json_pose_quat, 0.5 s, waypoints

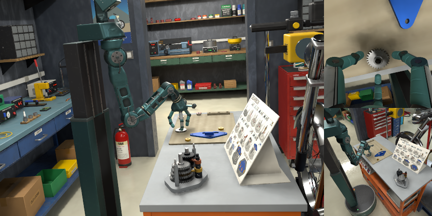R 326 230 42, 0 0 -100, -55 -84 0, 77, tips 0 -47 152, 40 23 152, -40 23 152. Base. Camera 972 -1595 633, -37 90 -24, 93 36 -9
{"arm": {"position": [0.326, 0.230, 0.042], "rotation": [0.001, 0.958, -0.286, -0.001], "gripper": 0.077, "thumb": [0.000, -0.047, 0.152], "index": [0.040, 0.023, 0.152], "middle": [-0.040, 0.023, 0.152]}, "base": [0.000, 0.000, 0.000]}

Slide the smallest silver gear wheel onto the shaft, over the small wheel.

{"arm": {"position": [0.326, 0.229, 0.023], "rotation": [0.000, 0.958, -0.286, -0.001], "gripper": 0.073, "thumb": [0.000, -0.044, 0.152], "index": [0.038, 0.022, 0.152], "middle": [-0.038, 0.022, 0.152]}}
